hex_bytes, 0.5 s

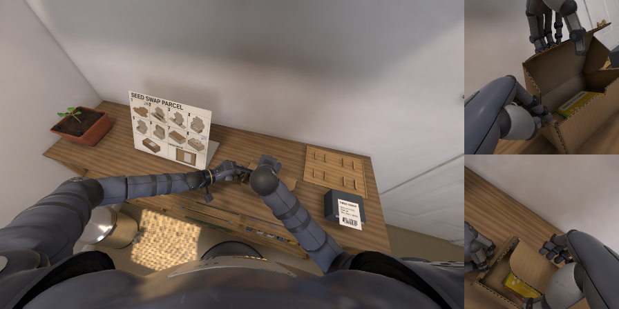R 113 568 298, 3 100 8, 39 -9 92, 70, tips 15 4 124, 21 90 125, 4 90 125, -12 90 122, -27 90 109. L 43 655 328, 65 75 10, -61 60 -52, 0, tips 12 -50 121, 21 -48 125, 3 -54 126, -13 -47 121, -28 -49 109. Base. Head 0 56. Camera 1548, 0 83 56, 100 0 0

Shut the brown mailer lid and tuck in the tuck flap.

81777885283A8007E84A88008008008008008008087F97F3800800800800800800800800800800800800FFF800800800800800800800800800800800800800800800800800800800800
